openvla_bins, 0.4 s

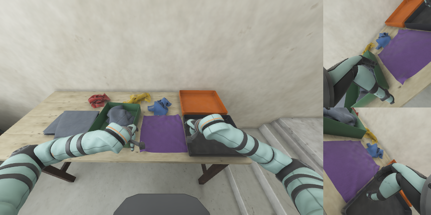R 139 129 545, 0 72 69, -22 -67 71, 39, tips 12 13 104, 18 65 105, 3 66 105. L -129 149 511, 0 72 70, 1 70 -72, 81, tips 12 11 103, 18 -89 104, 3 -89 105. Base. Head 0 40. Camera 1428, 0 -71 -70

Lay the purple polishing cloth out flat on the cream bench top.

129 109 160 129 89 89 124 128 128 128 128 128 128 128 128 128 128 128 128 128 128 128 255 128 128 128 128 128 128 128 128 128 128 128 128 128 128
